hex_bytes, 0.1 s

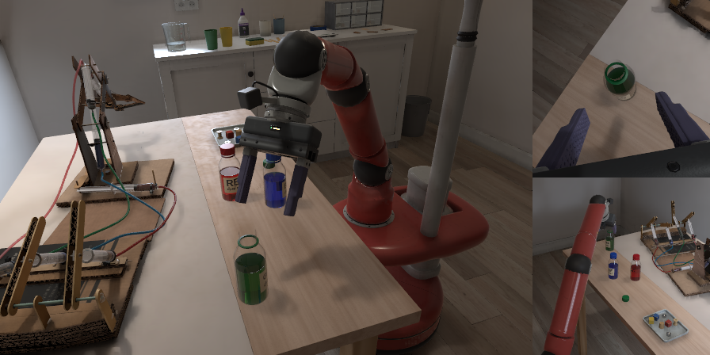R -17 301 475, -28 83 -48, -87 0 49, 73. Camera 443, -2 48 88, 100 5 0

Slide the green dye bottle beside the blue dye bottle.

8017F78F8800800800573
